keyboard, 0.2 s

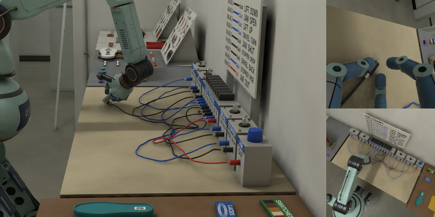R -194 534 2001, -48 56 68, 54 -41 73, 22, tips 0 -18 146, 16 10 147, -17 10 147. Base. Camera 1344, 1 28 96, 100 -2 0

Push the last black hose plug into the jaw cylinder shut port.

> d1 f3 q1 x1
